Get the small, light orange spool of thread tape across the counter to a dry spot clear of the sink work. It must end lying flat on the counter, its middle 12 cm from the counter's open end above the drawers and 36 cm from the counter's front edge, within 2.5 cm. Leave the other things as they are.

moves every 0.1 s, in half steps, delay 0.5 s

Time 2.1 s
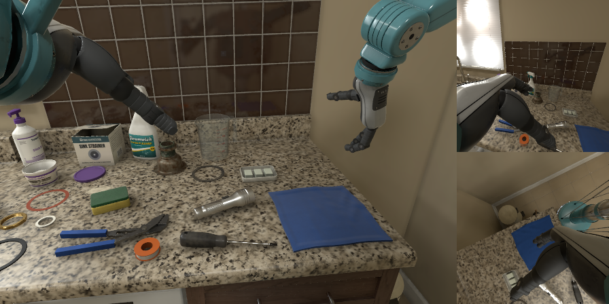C525 R560549393473554580528584453096t515488623i521606624m504606625e626473372 L473516325549566557560522423096t515512623i521394624m504394625e459538223

R435524468452548556500e508606462
R431516467453542554500e500596461
R433508467452538550500e491586464
R437502469455532544500e485578466
R440496472461526538500e480568469
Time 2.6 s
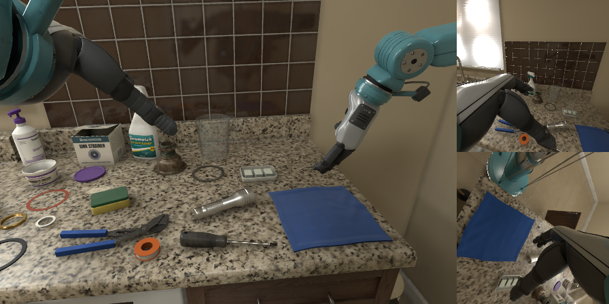C525 R554561389481568571452557433096t515488623i521606624m504606625e641500365 L473516325548566557560522423096t515512623i521394624m504394625e459538223

R446492474465520534500e479556472
R455490478469516529500e481544477
R464492482476512523500e484536481
R473494487483508517500e486526486
R483496493489504511500e491516490
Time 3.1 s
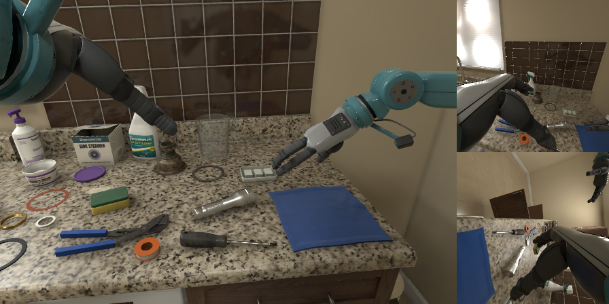C525 R535566380468583546413493452096t515488623i521606624m504606625e640526355 L473516325548566557560522423096t515512623i521394624m504394625e459538223

R493498497496502505500e497506497
hold
hold
R481504495501500496500t500501500i500499500m500499500
R458510486500502494500t500506501i500494501m500493500
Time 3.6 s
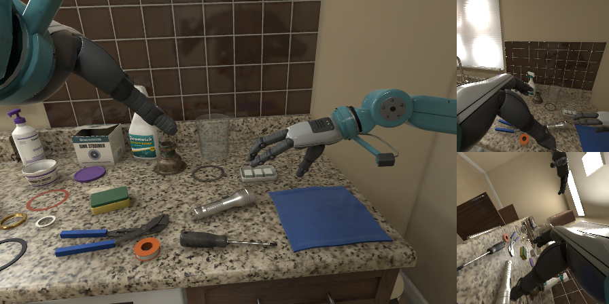C525 R521564373451582528413457475096t515488623i521606624m504606625e635538350 L473516325548566557560522423096t515512623i521394624m504394625e459538223

R437516480499504491500t500511501i500493501m500488500
R422518476501504487500t500508501i500493501
R410520473500506483500t500506500i500494500m500495500
R402522470502508479500t500504500i500497500m500499500
R398522469502508479500t500510501i500494501m500498500
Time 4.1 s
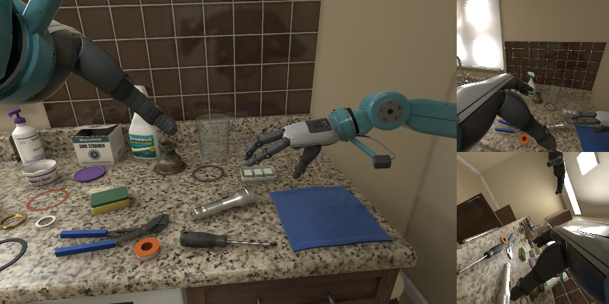C525 R519564372450582527414456476096t515488623i521605624m504606625e632540349 L473516325548566557560522423096t515512623i521394624m504394625e459538223

R398522469502508479500t500499500i500499500m500499500
R400524469501508477500t500498500
R400526469501508477500i500502499
R400532469502506479500e387472488
R405538473503506482500t500499500e398456503
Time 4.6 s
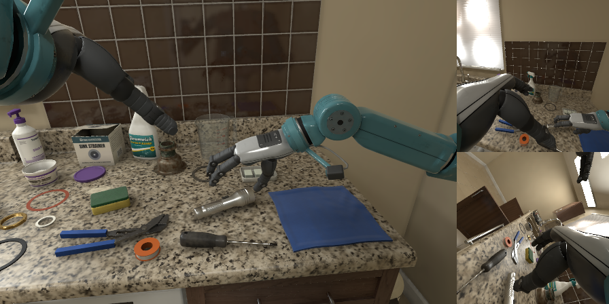C525 R498570366463588530407468481080t515500624i521595625m504595625e605554346 L473516325548566557560522423096t515512623i521394624m504394625e459538223

R416544484501506486500e410456495
R428550493500506489500
R447552498498502493500
R464550505499500497500
R481544510500500500500
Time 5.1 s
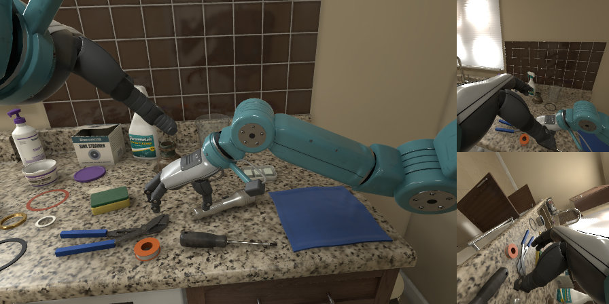C525 R471577358485593532401488487079t515500625i521594625m504594625e570552342 L473516325548566557560522423096t515512623i521394624m504394625e459538223

R492534510
R495518507
hold
R502502501
hold
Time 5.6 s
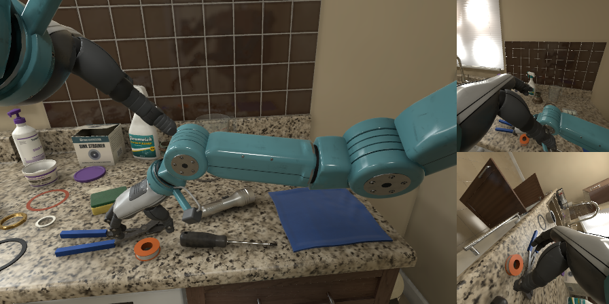C525 R454588356496594533400499491080t515499625i521594625m504594625e550543338 L473516325548566557560522423096t515512623i521394624m504394625e459538223

R501504503t500502500i500496500m500497500
R500518506t500504500i500494500m500495500
R498532510t500504500i500494500m500495500e492492503
R497538512499500502500t500504500i500495500m500495500e488488508
R499536514t500504500e486486508
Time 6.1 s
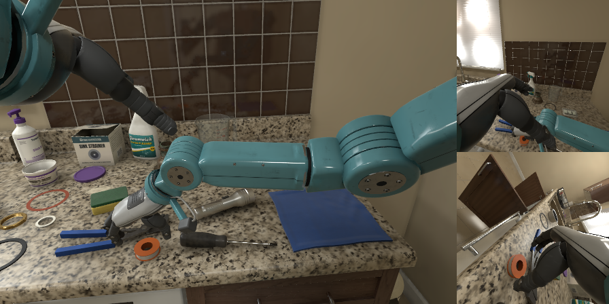C525 R452594357496594533400499491080t515499625i521594625m504594625e549542337 L473516325548566557560522423096t515512623i521394624m504394625e459538223

R498528510t500504500e488486502
R500518506t500502500i500497500e489490500
R499508504t500508500i500494500m500497500e496494500
Rt500501500i500499500m500499500
Ri500502500
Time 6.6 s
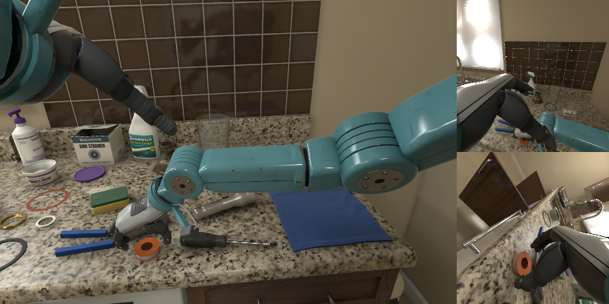C525 R452600359495594533400498491070t515503625i521588625m504588625e547540337 L473516325548566557560522423096t515512623i521394624m504394625e459538223

hold
Rt500502500i500496500m500497500
Rt500504500i500494500m500495500
Rm500495500
Rt500504500i500495500m500495500
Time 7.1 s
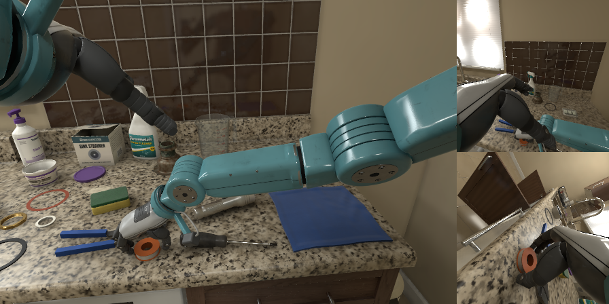C525 R451604361495594533400498491059t515510625i521582625m504585625e545538338 L473516325548566557560522423096t515512623i521394624m504394625e459538223

Rt500504500i500495500m500495500
Rt500504500i500495500m500495500
Rt500499500i500501500m500495500
Rt500500499i500500501m500499500
Rt500507499i500496499m500499499
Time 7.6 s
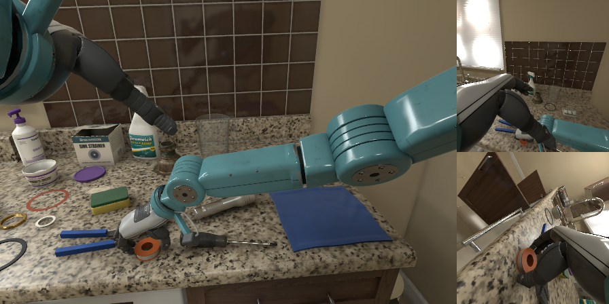C525 R451604361495594533400498491055t515511625i521580625m504581625e545538338 L473516325548566557560522423096t515512623i521394624m504394625e459538223

Rt501514499i500492499m500498499
R500498500t501517498i500490498m500495499
R500490500m500495499
R500480500t501516498i499488499m500493499
R502464501
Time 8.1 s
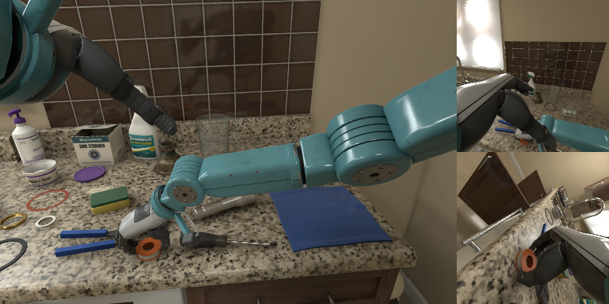C525 R451604361495594533400498491050t515511624i521578625m504576626e545538338 L473516325548566557560522423096t515512623i521394624m504394625e459538223

R504452501i499488498
R505446504
R506448507
R505468504
R502488501
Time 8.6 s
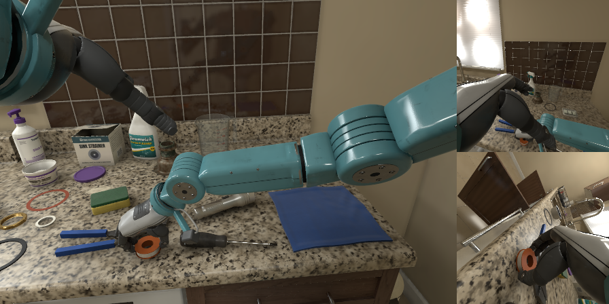C525 R451603361495594533400498491047t515515624i521576625m504576625e546538339 L473516325549566557560522423096t515512623i521394624m504394625e459538223

hold
hold
R511488511500502500500
R527472524500506500500
R546466537500508500500t500517497i500490498
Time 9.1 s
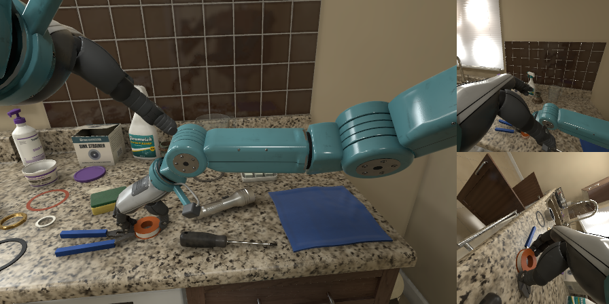C525 R453590362495594533400498491046t515514624i521575625m504575625e550538344 L473516325549566557560522423096t515512623i521394624m504394625e459538223

R560466549500510500500
R572472558498514499500
R578480563499516497500
R579486566501516498500
R581490566500516500500
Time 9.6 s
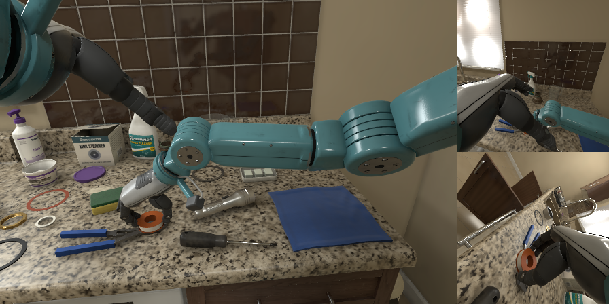C525 R454588363495594533400498492046t515514624i521575625m504575625e553539346 L473516325549566557560522423096t515512623i521394624m504394625e459538223

R581496566500518500500
R581500566501520498500
R581500566501520498500
R581500566498520499500
R583500567498520499500
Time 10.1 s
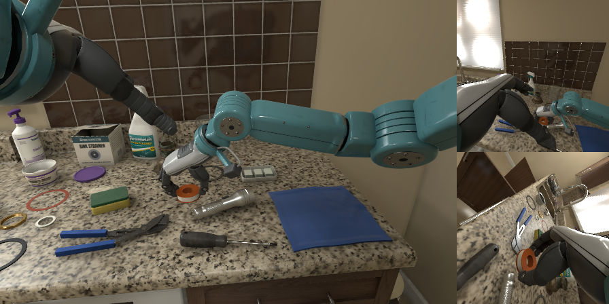C525 R475580380500594533400498506046t515514624i521575625m504575625e570542356 L473516325549566557560522423096t515512623i521394624m504394625e459538223

R583500567501520498500e561482520
R581500566501520498500
R581500568500520500500
R581502566500518500500
R581502566501518498500
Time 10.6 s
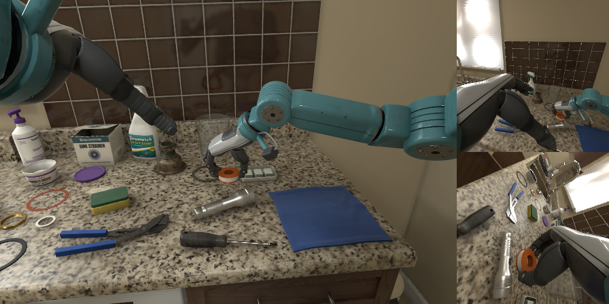C525 R498579397506594532403498523046t515514624i521575625m504575625e589541361 L473516325549566557560522423096t515512623i521394624m504394625e459538223

R581502566501518498500
R581506566500516500500
R581518566500516500500
R578528563500514500500
R570544556501512498500
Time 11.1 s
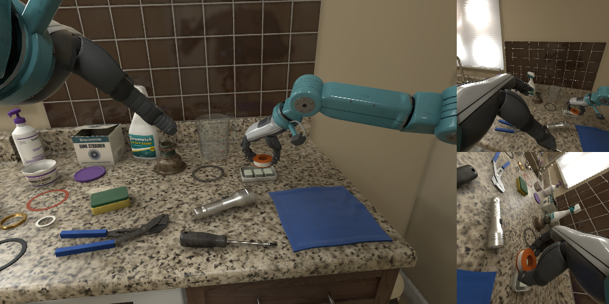C525 R521579415512594531409498541046t515514624i521575625m504575625e604536365 L473516325549566557560522423096t515512623i521394624m504394625e459538223

R562556550501510498500
R546562537
R531562525
R520556514502500501500
R512548509
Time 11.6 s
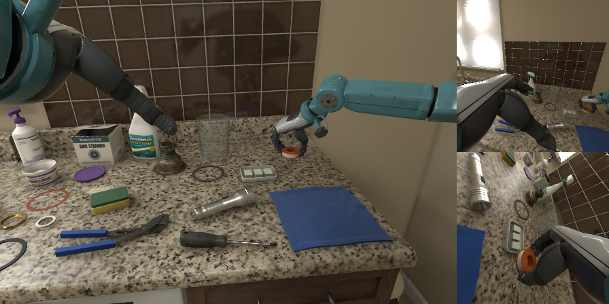C525 R543583433517594528416499554046t515514624i521575625m504575625e615532366 L473516325549566557560522423096t515512623i521394624m504394625e459538223

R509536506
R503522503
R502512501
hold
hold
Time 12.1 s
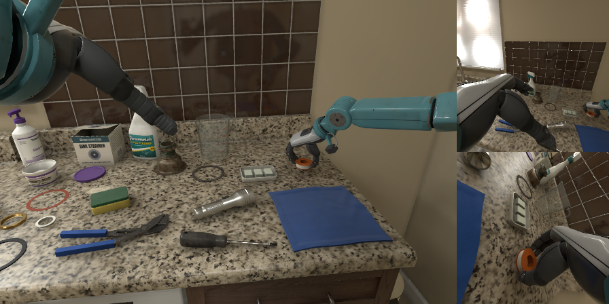C525 R555599442518594528418499558046t515514624i521575625m504575625e613534365 L473516325548566557560522423096t515512623i521394624m504394625e459538223

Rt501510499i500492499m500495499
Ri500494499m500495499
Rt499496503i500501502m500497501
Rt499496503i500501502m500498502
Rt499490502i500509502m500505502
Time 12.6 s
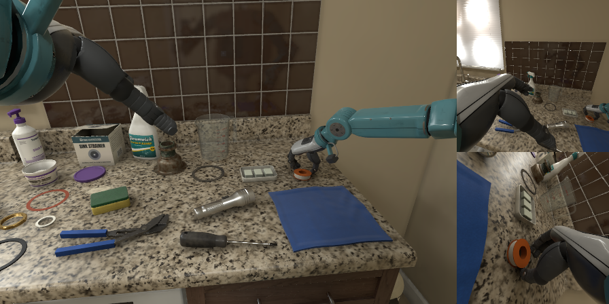C525 R556604443518594528418499558029t515525623i521569624m504570624e611536364 L473516325548566557560522423096t515512623i521394624m504394625e459538223

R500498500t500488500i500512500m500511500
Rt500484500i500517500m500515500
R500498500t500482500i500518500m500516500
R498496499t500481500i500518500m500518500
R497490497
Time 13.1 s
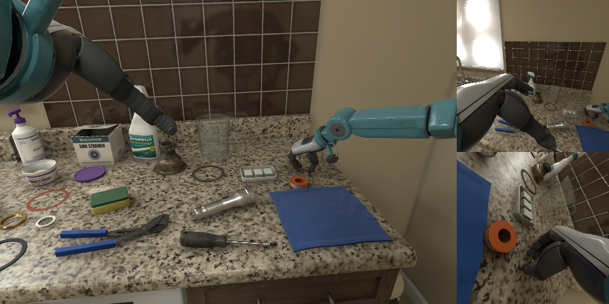C525 R556604443518594528418499558021t515530624i521564625m504566625e611536364 L473516325548566557560522423096t515512623i521394624m504394625e459538223

R498484495
R495468491
R491452486
R490438477
R491428468
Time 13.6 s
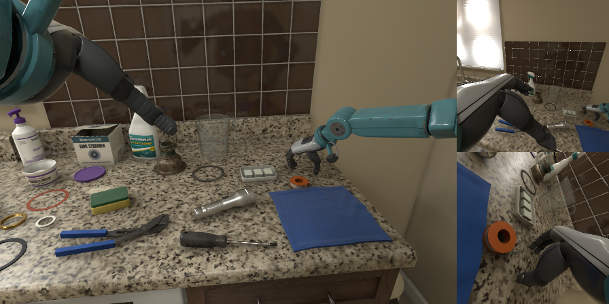C525 R556604442518594528418499558058t515511625i521584626m504583626e611536364 L473516325548566557560522423096t515512623i521394624m504394625e459538223

R492428460
R493434457
R496450460
R498464467
R499482480
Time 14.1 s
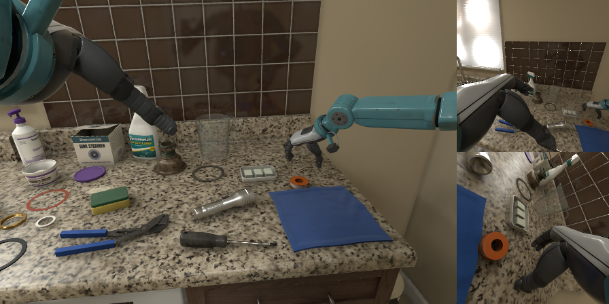C525 R554593439518594528418498558078t515500624i521593625m504593625e617533364 L473516325549566557560522423096t515512623i521394624m504394625e459538223

R500494494
hold
hold
R498512495500492500500t500499500i500501500m500501500
R494524489500486500500
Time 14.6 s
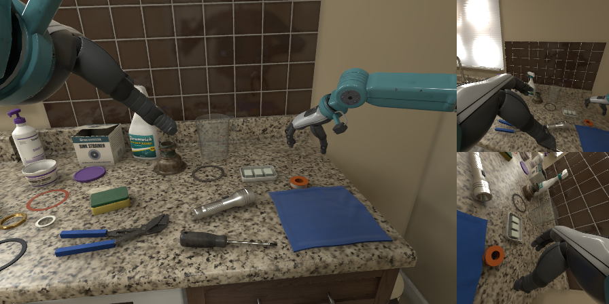C525 R552579429518594529418498558078t515500624i521593625m504593625e626527365 L473516325549566557560522423096t515512623i521394624m504394625e459538223

R492532486500478500500
R491536484499472502500
R491540484500468500500
R491540484500466500500
R492536486500470500500
